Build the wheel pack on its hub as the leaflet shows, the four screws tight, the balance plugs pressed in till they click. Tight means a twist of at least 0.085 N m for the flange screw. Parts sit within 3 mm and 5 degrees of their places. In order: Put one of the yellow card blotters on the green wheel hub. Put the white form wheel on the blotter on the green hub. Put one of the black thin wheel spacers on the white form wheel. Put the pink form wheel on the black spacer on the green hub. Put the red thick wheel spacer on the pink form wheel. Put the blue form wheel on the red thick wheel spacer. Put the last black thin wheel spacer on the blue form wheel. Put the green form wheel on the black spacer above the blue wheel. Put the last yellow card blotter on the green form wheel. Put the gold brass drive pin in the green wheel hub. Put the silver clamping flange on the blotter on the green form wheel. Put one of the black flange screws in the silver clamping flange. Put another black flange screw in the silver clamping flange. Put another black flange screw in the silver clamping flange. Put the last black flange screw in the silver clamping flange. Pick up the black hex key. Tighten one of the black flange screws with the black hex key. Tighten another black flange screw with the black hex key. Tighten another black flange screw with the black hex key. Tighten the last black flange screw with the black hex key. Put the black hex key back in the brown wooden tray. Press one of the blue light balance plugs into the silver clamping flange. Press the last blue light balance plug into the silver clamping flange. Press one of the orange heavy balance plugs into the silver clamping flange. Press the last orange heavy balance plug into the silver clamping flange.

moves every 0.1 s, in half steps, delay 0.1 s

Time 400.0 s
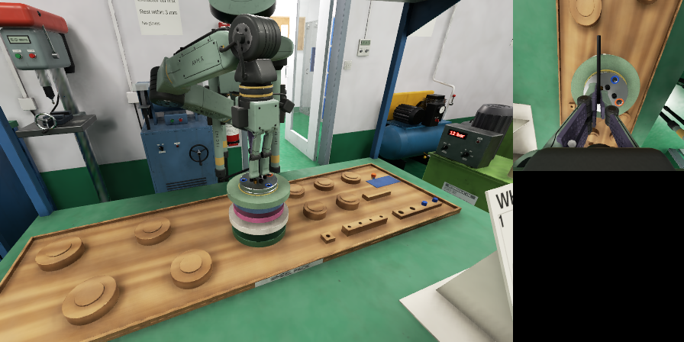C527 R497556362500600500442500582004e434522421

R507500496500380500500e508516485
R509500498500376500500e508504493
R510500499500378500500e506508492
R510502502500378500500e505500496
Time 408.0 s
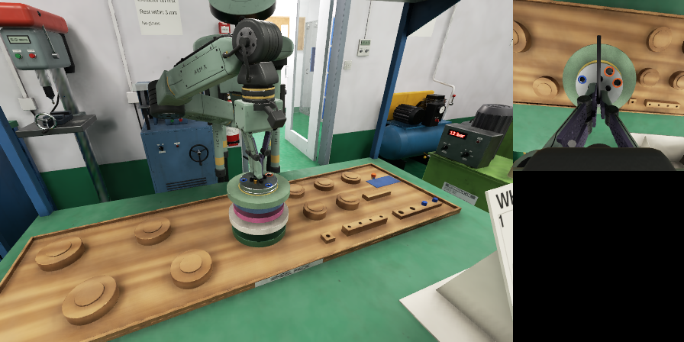C527 R498558365500600501590500543004e433530418

R508502501500618500500
R509502498500622500500e506466513
R507502496501622502500e508470509
R506500495500622500500e508476506
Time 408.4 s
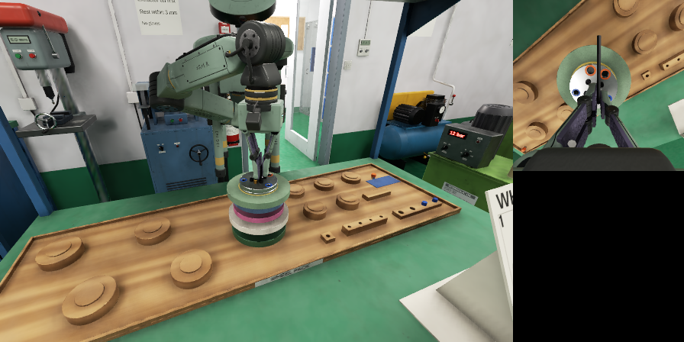C527 R500558365500600501595500468004e434523421

R505500493498622501500e509470511
R505500493500624500500e508484503
R503500492500622500500e507490502
R501500492500620500500e505500496
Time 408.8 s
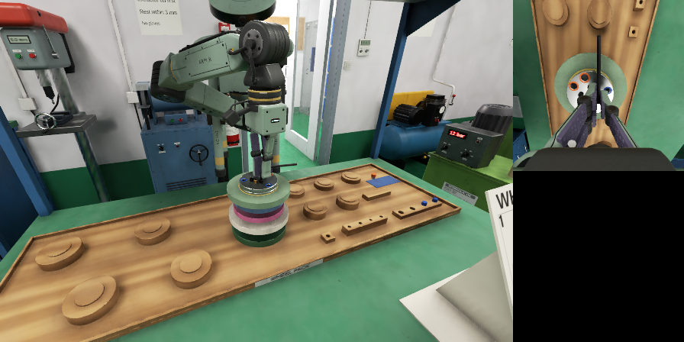C527 R501558364500600501544500410004e436518422

R498500491498620501500
R496500493500622500500e502504496
R493500492500622500500
R492500494501624502500e500504497
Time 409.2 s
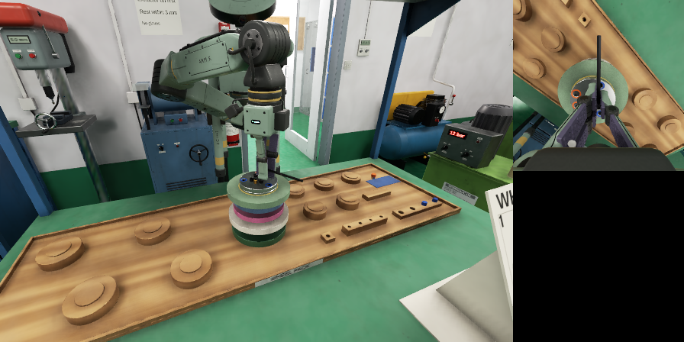C527 R501558362500600500449500414004e436518422

R492500497500620503500e498498501
R490502498498622501500e496502501
R489502499500620500500e494500505
R490502501500622500500e493506501
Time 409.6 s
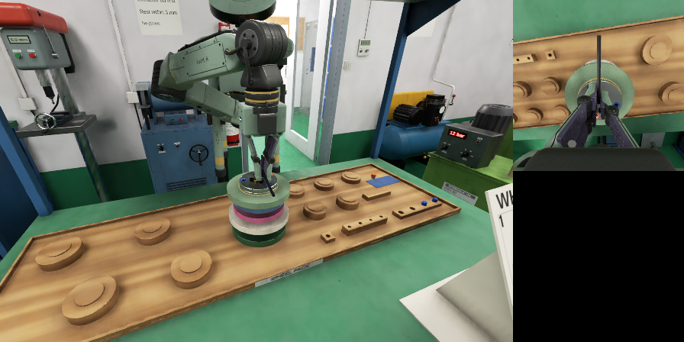C527 R499558361500600500401500488004e436518422

R490502504501622502500e495498504
R491500505501622502500e494502505
R494500508501620502500e495496507
R497500508501622502500e496488511
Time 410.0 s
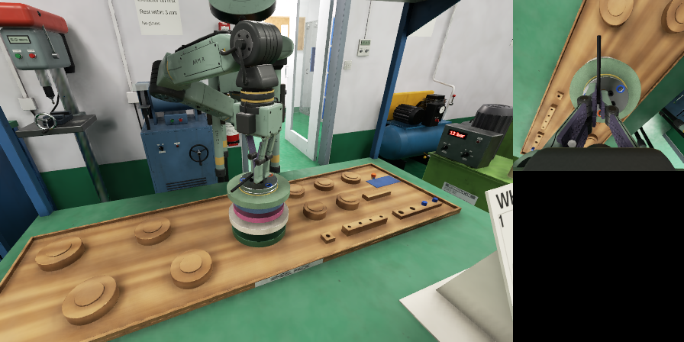C527 R498558362500600500428500570004e435518423

R498500510501622502500e495498504
R499500508501614502500e497496505
R501502507500574500500
hold
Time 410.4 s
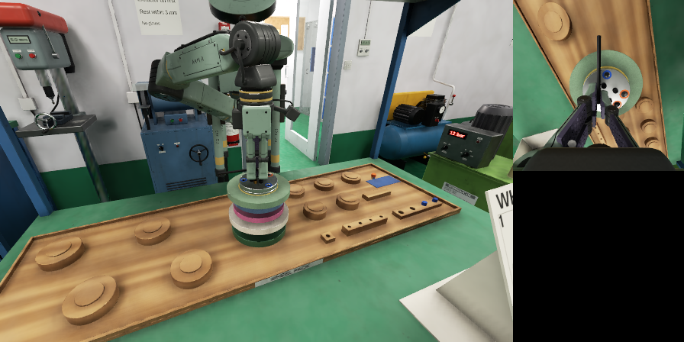C527 R497558363500600500508500600004e434517425

hold
hold
R500492500
R500486500501492502500
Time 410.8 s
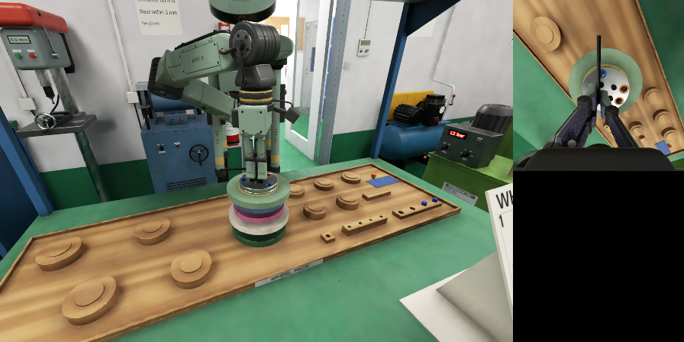C527 R497558364500600500520500598004e434516425

R499488496501450502500
R499496493500404500500e501530480
R502500490502382499500
R505498490500378500500e505536475
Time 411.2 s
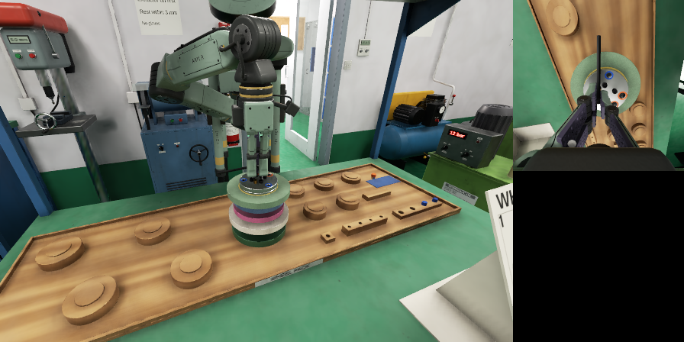C527 R497556363500600500473500596004e434519423

R508500493500380500500e507530478
R507502496500376500500e507528481
R507502496500378500500e506506492
R509500498500378500500e506502495
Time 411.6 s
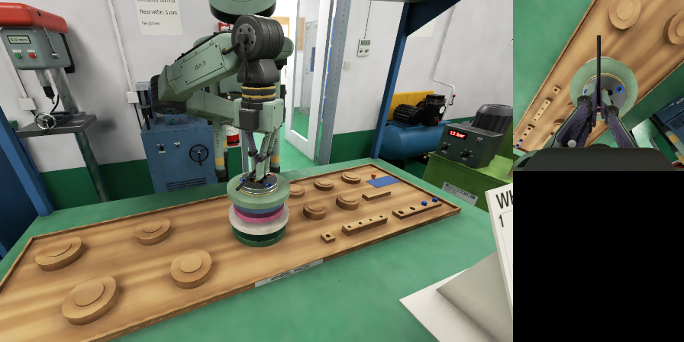C527 R498556361500600500408500539004e435526418

R508498501500380500500e506502495
R508500501502380499500e505500496
R508500503502380499500e505502496
R507500505499378498500e501496502
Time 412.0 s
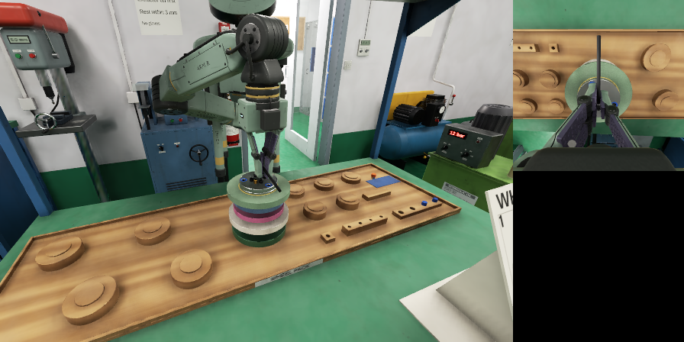C527 R500556361500600501412500453004e437526417

R505502506499380498500e499504498
R504500507500380500500e498496501
R504500507500378500500e498500501
R501498507500378500500e497496505
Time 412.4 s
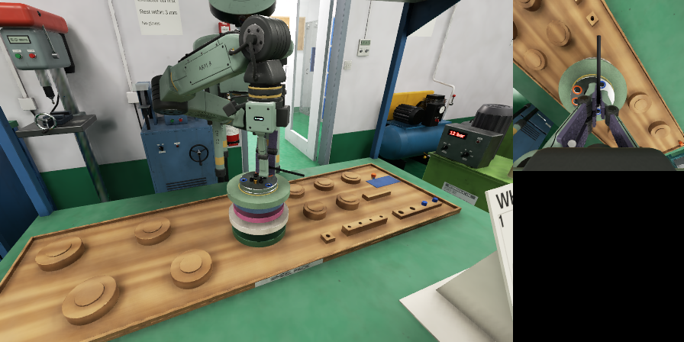C527 R501557363500600501480501402004e437526417

R498500507502378499500e495502504
R497500508502380499500e492496507
R495500507502380499500e492498507
R494500505499376498500e492496507
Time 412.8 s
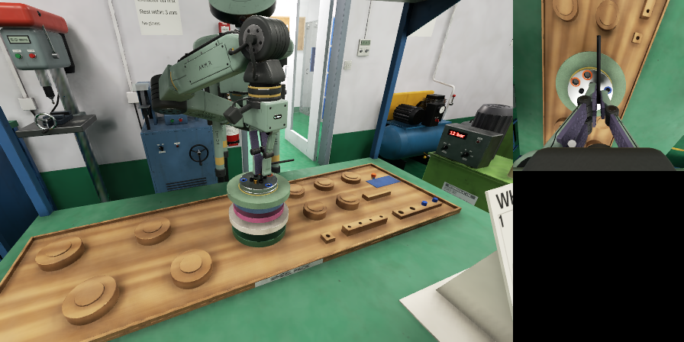C527 R501556364500600501564501423004e436526418

R493500504499376498500e491504505
R491500502500380500500e492498507
R490500501502378499500e495502504
R492500499502384499500e496514498
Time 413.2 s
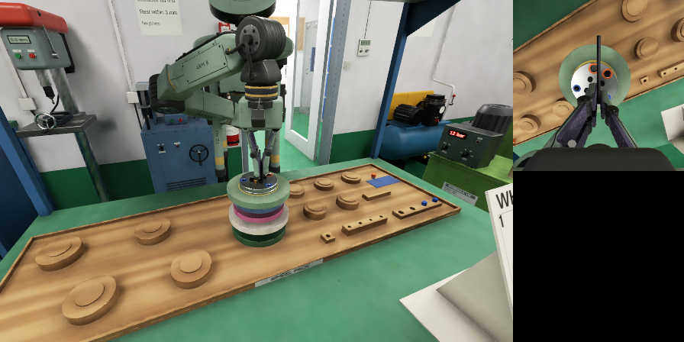C527 R499557365500600501600500503004e434526419

R494506500500430500500
R497512500500472500500
hold
hold
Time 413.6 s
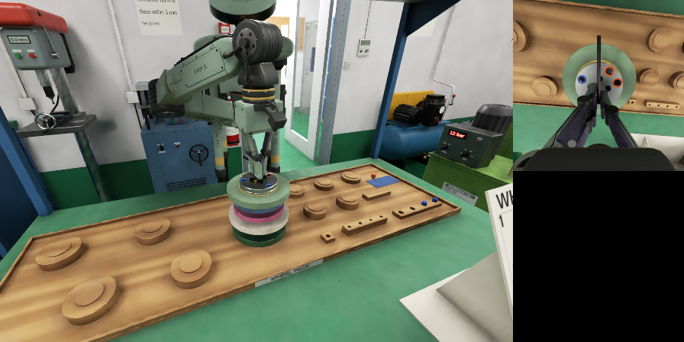C527 R498558365500600501589499545004e433529419

hold
hold
R503502500498546501500e501482507
R507502502498594501500
R508502501498614501500e503466513
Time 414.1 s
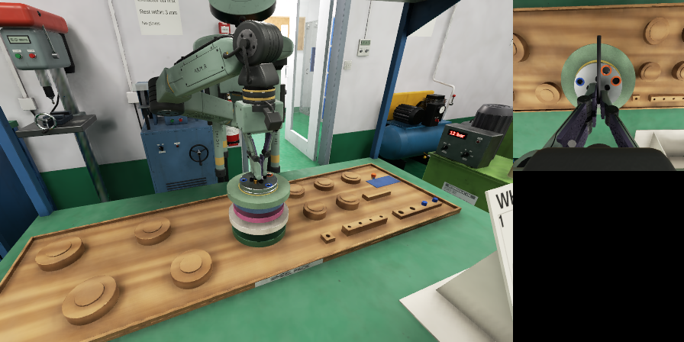C527 R499558365500600501597500524004e433528419

R509502498500616500500e507462515
R507502496500616500500e509464513
R508500493500616500500e510466512
R508500493500616500500e508486501
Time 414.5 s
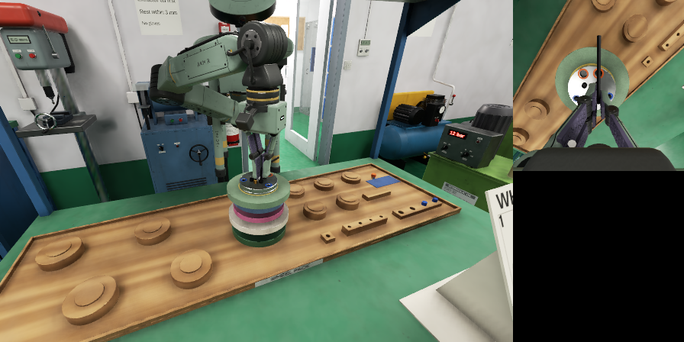C527 R500558365500600501582501443004e434520422

R506500492498614501500
R503502492498614501500e505502496
R501502492498614501500e503500497
R498502491500614500500e500508494
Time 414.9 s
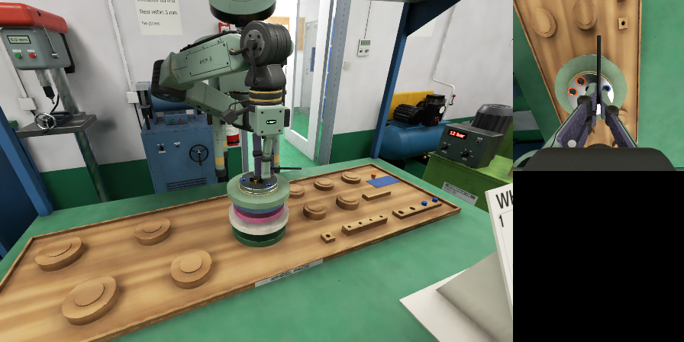C527 R501558363500600501512501401004e436518422

R498502491500616500500e502500499
R496500493498614501500e500504497
R495500494498612501500
R493500495498614501500e497506500
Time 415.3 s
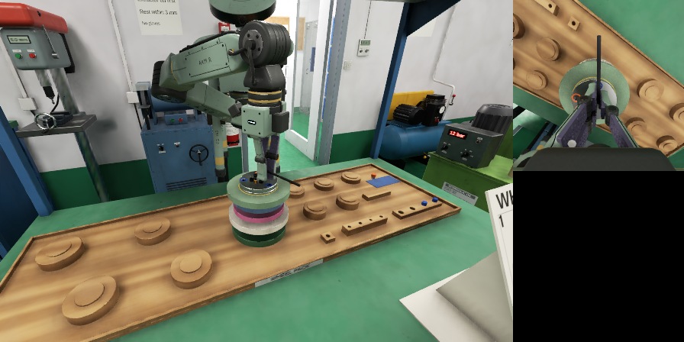C527 R501558362500600500434500425004e437518421

R493500495500612500500
R495500497500594500500
R496500498498576501500e496502501
R496500501498568501500
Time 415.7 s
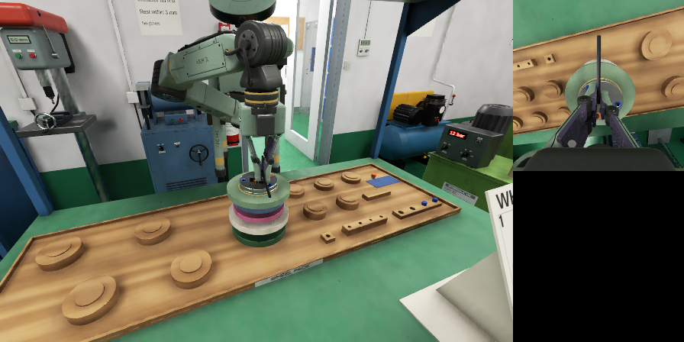C527 R499558361500600501401500484004e437518422

R496500501500568500500
R496500501500568500500e495500504
R496500501500568500500e494508500
R495500504500568500500
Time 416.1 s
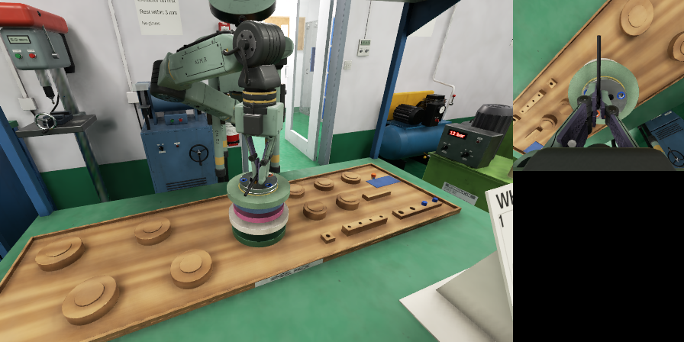C527 R498558361499600500408500539004e436518422

R497500503500566500500
R497500503500552500500
R502500499500482500500e500504497
hold
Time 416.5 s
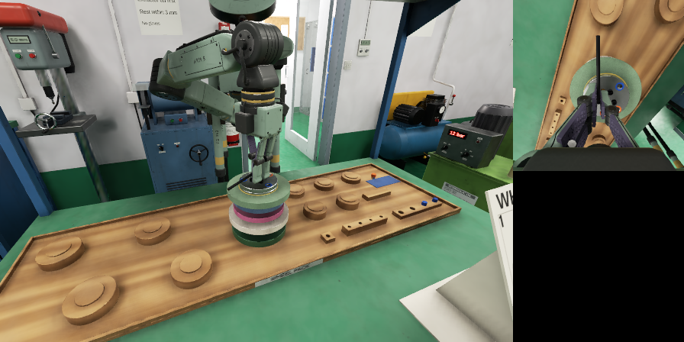C527 R498558362499600500429500570004e435517424

hold
R500500500
hold
R500500500500504497500
R498500501500516497500
